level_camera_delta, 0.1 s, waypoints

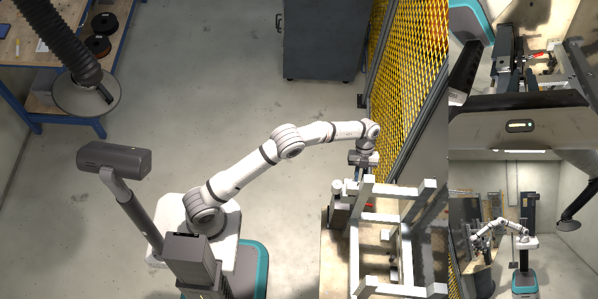R 378 1678 787, -7 86 -50, 99 1 -14, 15. Camera 1944, -8 87 49, 100 10 0

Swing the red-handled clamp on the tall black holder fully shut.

R527573486484499502494
